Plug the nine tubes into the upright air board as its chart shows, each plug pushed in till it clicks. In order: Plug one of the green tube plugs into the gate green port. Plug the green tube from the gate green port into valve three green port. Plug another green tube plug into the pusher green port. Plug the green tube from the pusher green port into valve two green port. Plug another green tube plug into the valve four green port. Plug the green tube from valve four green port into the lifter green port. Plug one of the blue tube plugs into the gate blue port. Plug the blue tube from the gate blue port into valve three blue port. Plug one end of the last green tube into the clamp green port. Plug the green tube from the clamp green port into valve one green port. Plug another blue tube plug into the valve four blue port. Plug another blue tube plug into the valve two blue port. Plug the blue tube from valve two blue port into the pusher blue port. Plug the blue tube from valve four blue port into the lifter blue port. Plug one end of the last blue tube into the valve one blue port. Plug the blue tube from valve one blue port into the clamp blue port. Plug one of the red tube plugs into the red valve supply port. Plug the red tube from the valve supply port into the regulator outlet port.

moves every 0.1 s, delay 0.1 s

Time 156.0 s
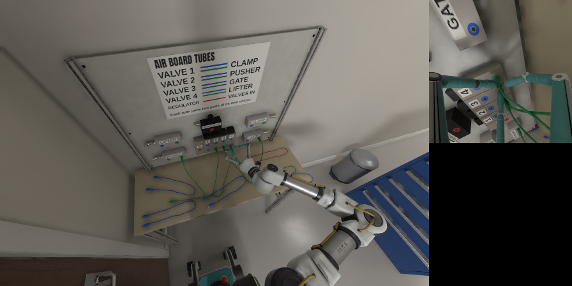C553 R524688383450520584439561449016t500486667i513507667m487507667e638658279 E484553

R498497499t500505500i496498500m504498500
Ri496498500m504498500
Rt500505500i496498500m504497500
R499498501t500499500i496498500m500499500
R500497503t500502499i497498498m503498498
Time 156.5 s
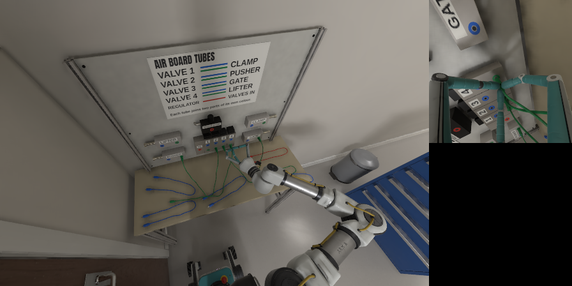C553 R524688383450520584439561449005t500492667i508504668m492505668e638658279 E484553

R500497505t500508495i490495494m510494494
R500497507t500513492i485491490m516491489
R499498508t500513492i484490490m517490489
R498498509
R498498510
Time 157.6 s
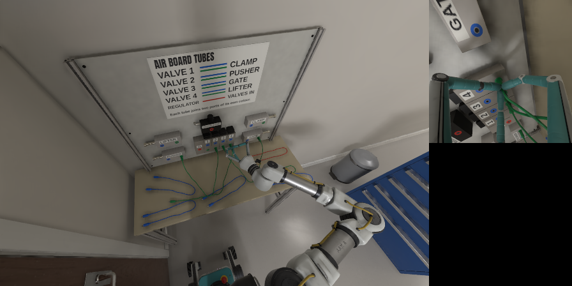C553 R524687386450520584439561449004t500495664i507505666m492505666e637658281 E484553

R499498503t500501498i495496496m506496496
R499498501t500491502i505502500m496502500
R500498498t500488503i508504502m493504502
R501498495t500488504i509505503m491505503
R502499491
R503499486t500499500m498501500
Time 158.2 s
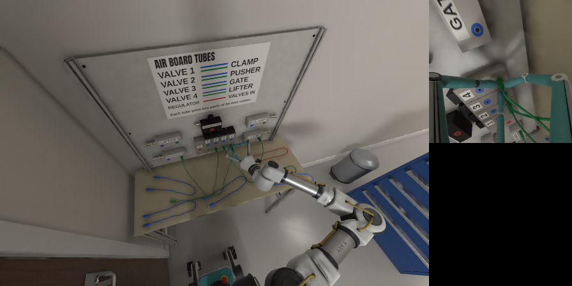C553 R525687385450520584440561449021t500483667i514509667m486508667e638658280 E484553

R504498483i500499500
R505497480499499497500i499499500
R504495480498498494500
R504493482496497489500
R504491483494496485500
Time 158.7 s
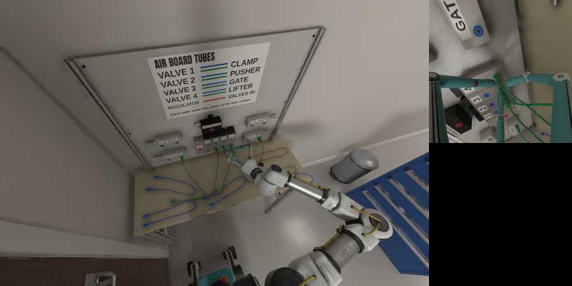C553 R527687379450522584442563448024t500482667i516509667m484510667e641657275 E484553

R503489484494496481500
R503488484494495480500
R502488484495495479500
R501489484496495478500
R501490483497495478500
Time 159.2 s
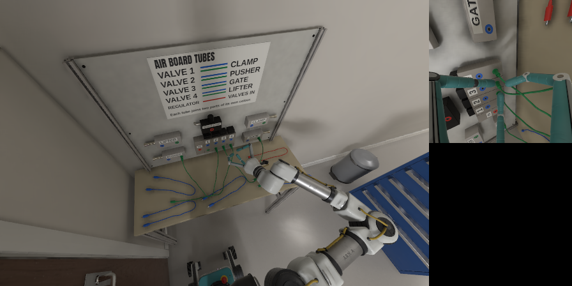C553 R529684372454540579461571441024t500482667i515509667m484510667e641655274 E484553

R501489483498495478500
R501489483500495478500
R502490483501495478500e494490510
R501490484502495478500
R502491484503496478500
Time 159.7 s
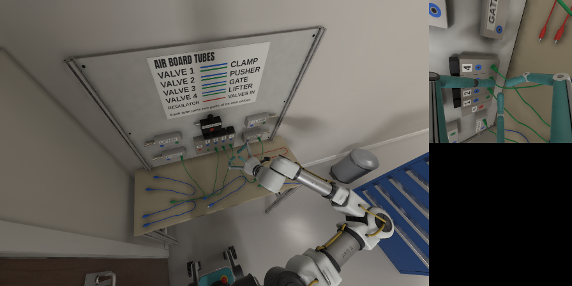C553 R530681366463555575489578438024t500482667i515509667m484510667e639653278 E484553

R502491483505496478500
R501492484506496480500
R501493488505498485500
hold
hold
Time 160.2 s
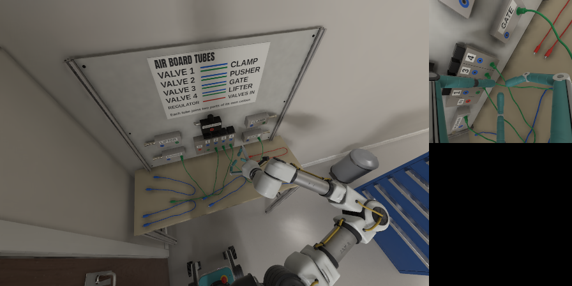C553 R532679360475559577515581443024t500482667i515509667m484510667e635649284 E484553

hold
R499498499500500500500
hold
R492501495499496500500t500505500i496498500m504497500
R479506487497488499500
R466510479496481498500i496498500m504498500
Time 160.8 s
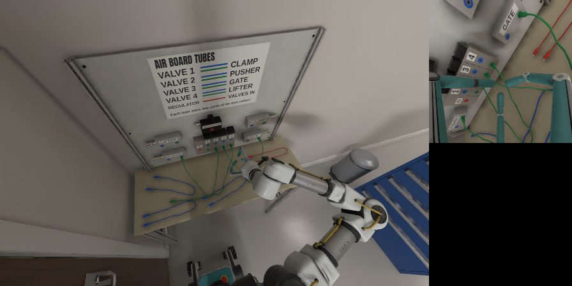C553 R532679360476559577518581444022t500483667i515508667m484509667e635649284 E484553

R458511476495477498500t500502499i497499499m503499499
R456512474495476498500t500505497i494496497m506497497
R456512474495476497500t500501500i500500501m501499500e492499510
R456512474495476497500t500499501i501501501
R455511475495476497500i503502502
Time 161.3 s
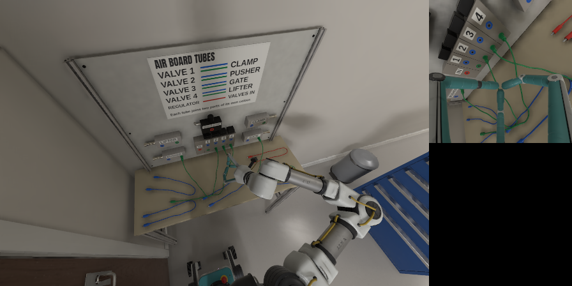C553 R516684350458565563537576447007t500490665i508504666m491505666e632649288 E484553

R455512475495476496500
R455512474496475496500
R455513474496475496500
R456512474497475496500
R456512474497476495500e474502526
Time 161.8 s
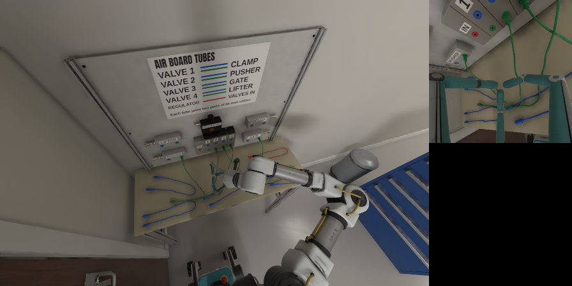C553 R497690338444571542558570458012t500488667i511506668m489506667e625649297 E484553

R456512474497476495500e470501527
R456513474497476495500
R456513474498476495500
R456513474499476495500
R455512474499476494500
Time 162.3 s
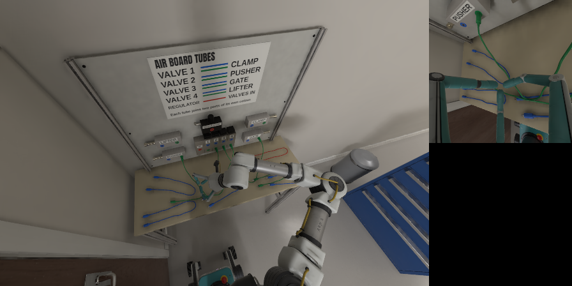C553 R479696326439577518574564478012t500488667i511506668m489506667e611649309 E484553

R455512474499476494500
R456512474499476494500e451505525
R457512479500477495500
R460512488501480496500
R468510496501485497500
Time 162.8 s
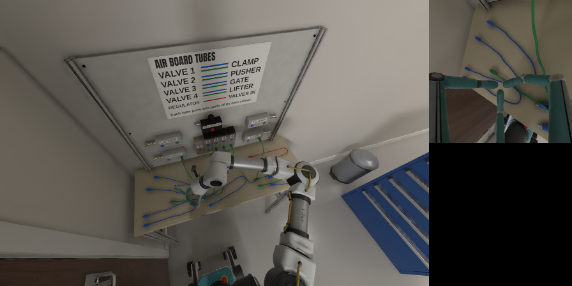C553 R462701314443582497582557505012t500488667i511506668m489506667e591651320 E484553

R480506499500491498500
hold
hold
hold
hold
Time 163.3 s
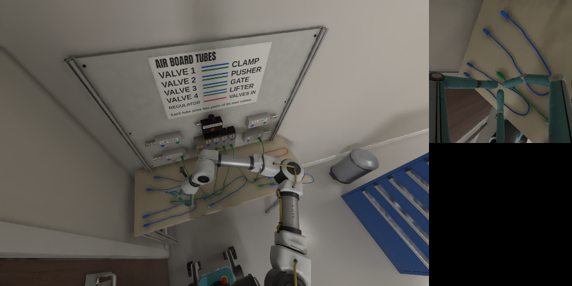C553 R454704313447584489582554516012t500488667i511506668m489506667e581652323 E484553

hold
R500499499
R500500500
hold
R500500500
R500499499
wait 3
R493510497501503500500
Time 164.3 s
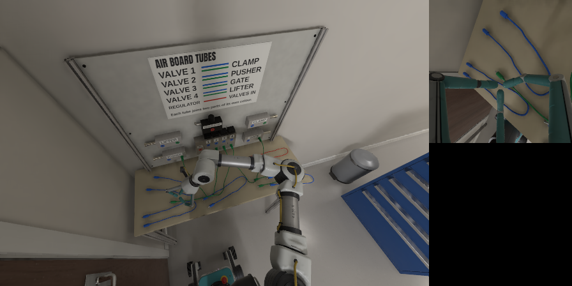C553 R455704313447584489582554516012t500488667i511506668m489506667e581653323 E484553

R486522494501505500500
R480532492500507500500
R479533491500507500500
R484524493500506500500
hold
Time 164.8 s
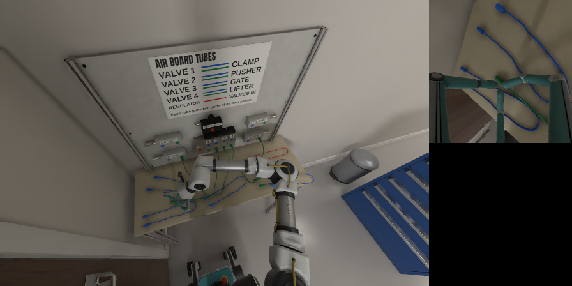C553 R449714311446584493583554510012t500488667i511506668m489506667e577655324 E484553

hold
hold
hold
R499500499t500497500i503501500m497502500
R498502499t500494500i505503500m495503500
R496504499
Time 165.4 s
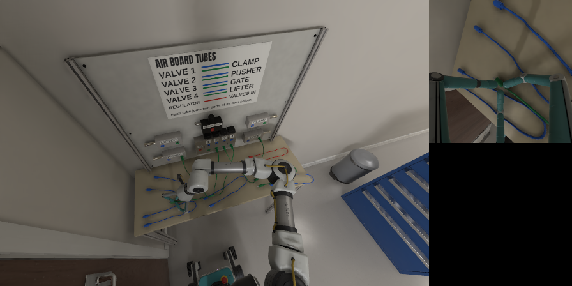C553 R448716311446584495584554508015t500486667i512507668m488507667e575656325 E484553

R494506498
R493508498e496502501
R494508498
R495506499
hold
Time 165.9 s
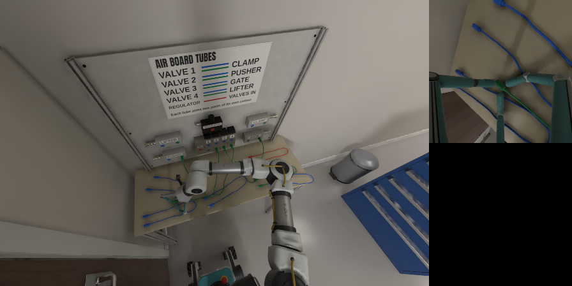C553 R446719311446584495584554508023t500482667i515509667m485508666e573657325 E484553

R498503499m499501502
hold
Rm499502503
hold
R498503499m498503504
R498504499
Rm498504504
hold
Ri501500501m497504504
hold
Rm497505505
hold
Rt500502501i498499501m500502504
Rt500505501i496498501m503499502
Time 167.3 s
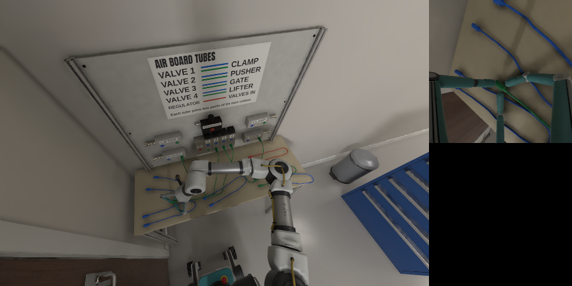C553 R445719311446584495584554508023t500482667i516508667m485508666e571656326 E484553

R498503499t500505500i496498500m504499501
R498502499t500506499i495498499m504499501
Rt500506499i495498499m504499501
Rt500505500i495499500m504499501
R499502498t500501499i498500499m501501500
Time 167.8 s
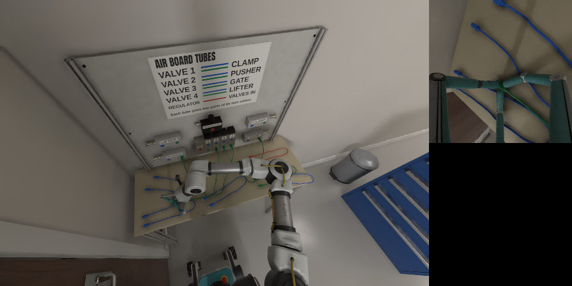C553 R445719311446584495584554508011t500490667i512506668m489505667e571656326 E484553

Rt500504498i493498497m506498498
Rt500507496i490495494m509496495
Rt500508496i488495494m511495495
Rt500506497
hold
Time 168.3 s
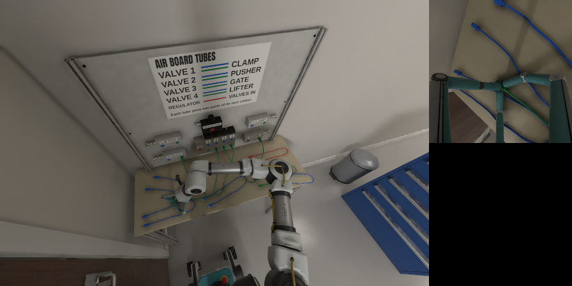C553 R445719311446584495584554508007t500495664i512505668m489504667e572656326 E484553

hold
R501498496
R504495494
R508494491
R511494489
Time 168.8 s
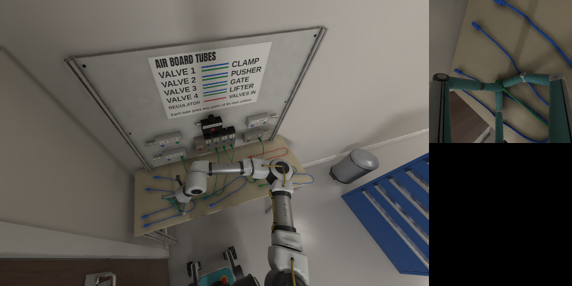C553 R446719310446584495584554508006t500497663i512505668m489502667e573656325 E484553

R512499489t500502500i488494493m512498494
R511503490
R508504493
hold
R501502497
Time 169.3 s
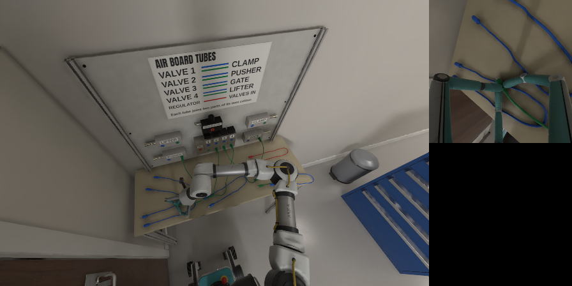C553 R450719307446584495583555508005t500497662i511506668m489500667e577656324 E484553

hold
hold
Rt500501501i494497498m508502499
Rt500499502i497499499m505503500
R499499499
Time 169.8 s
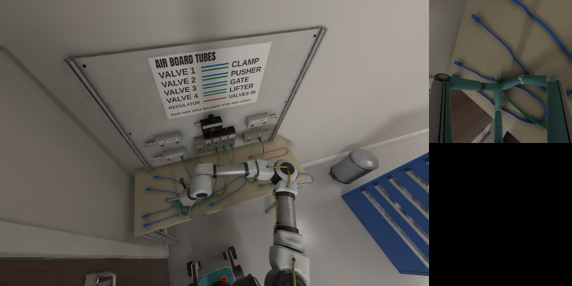C553 R451719307446584495583554508000t500498663i507503666m492499665e577656324 E484553

Ri496498499
R499500499m506503499
hold
Ri496498498m505502499
R499502499t500496502i499500499m502503500
R499503499t500490503i505503500m497507501
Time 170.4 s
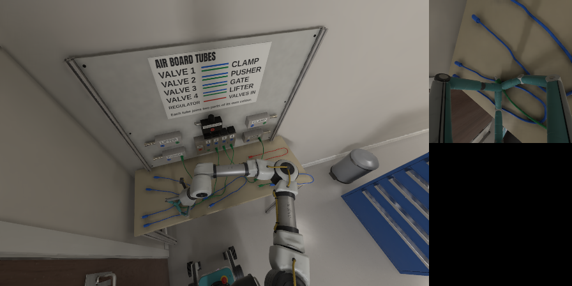C553 R451718307446584495584554508000t500497664i507503667m492499666e577656324 E484553

Rt500485503i509506501m492509501
Rm492509502
Rt500494501m492510504
Rm495509504
Rm499503501
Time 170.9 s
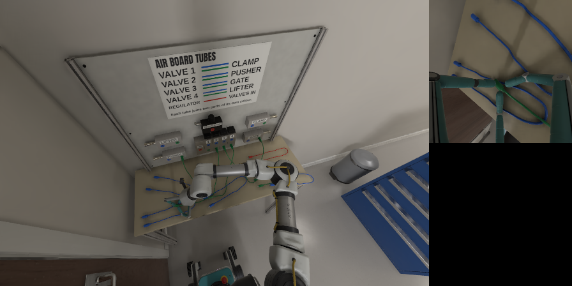C553 R451719307446584495584554508023t500482667i515509667m484508667e577656324 E484553

hold
Ri501500500
Rm501500500
hold
Rm501500501
R500501500501498500500
R500503500501496500500
Rm501500500
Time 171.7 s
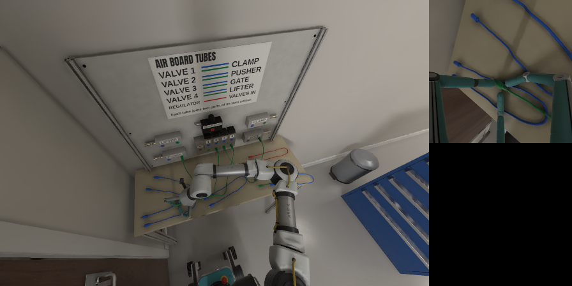C553 R451719307446584495584554509024t500482668i516509667m484509668e577656324 E484553

R500502501500498501500
R499502501i501501501m502502500
hold
R499502500i501501501m503503500
hold
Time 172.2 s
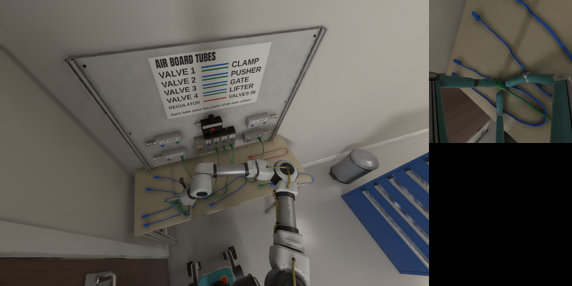C553 R451719307446584493583554511024t500482668i516509667m483508668e578657325 E484553

R498501500500497500500
R496499499500493500500
R495499499500491500500m502503500
R495501499500491501500i500501501
R496503498500493501500
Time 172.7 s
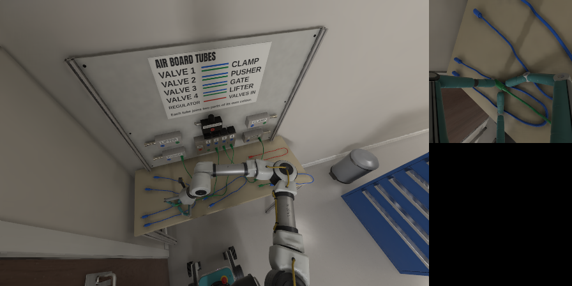C553 R450719307447584491583554515024t500482668i516509668m485509668e577658325 E484553

hold
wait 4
R498504499i500499500m501501500
hold
hold
Ri499500500
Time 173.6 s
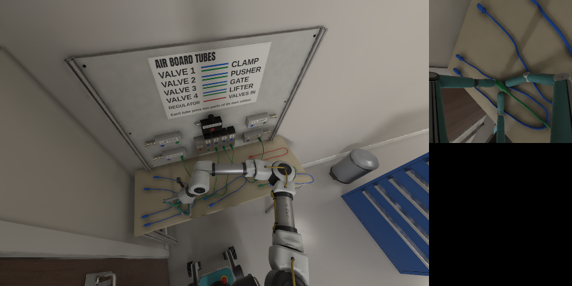C553 R449719306447584488582554520024t500482668i516509668m485509667e575659325 E484553

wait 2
Rt500505500i495498500m504498501
R499502499
Rt500501500
Rt500498500i496498500m504498500
Ri496497500m505498500
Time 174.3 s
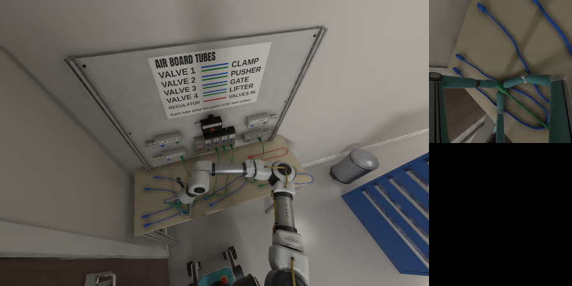C553 R450719306447584487582554520016t500485667i512507668m487507668e575659325 E484553

Rt500501500i499500500m501500500
Rt500505498i496498497m504499498
Rt500508496i492496495m508497495
Rt500509495i490495494m510496494
hold
